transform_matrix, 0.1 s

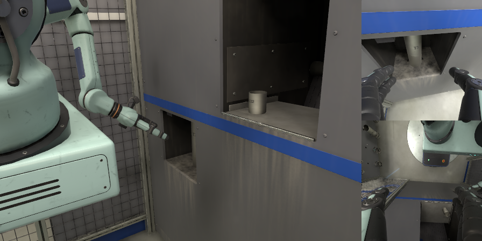R 360 -250 756, 0 0 -100, 0 100 0, 152, tips 0 -92 177, 15 90 178, -15 90 178. L 541 385 212, 81 -14 -57, -13 -99 5, 132, tips 0 78 176, 15 -77 178, -15 -77 178. Camera 92 -584 559, 48 83 -28, 86 -51 -5
right matrix: -1.000 0.000 0.001 0.360 0.000 1.000 0.002 -0.250 -0.001 0.002 -1.000 0.756; gripper: 0.152; thumb: 0.000 -0.092 0.177; index: 0.015 0.090 0.178; middle: -0.015 0.090 0.178
left matrix: 0.573 -0.131 0.809 0.541 -0.032 -0.990 -0.138 0.385 0.819 0.053 -0.572 0.212; gripper: 0.132; thumb: 0.000 0.078 0.176; index: 0.015 -0.077 0.178; middle: -0.015 -0.077 0.178

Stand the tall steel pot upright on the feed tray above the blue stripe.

right matrix: -1.000 0.000 0.000 0.360 0.000 1.000 0.000 -0.250 0.000 0.000 -1.000 0.756
left matrix: 0.464 -0.120 0.878 0.550 -0.022 -0.992 -0.123 0.392 0.886 0.038 -0.463 0.169; index: 0.015 -0.077 0.179; middle: -0.015 -0.077 0.179
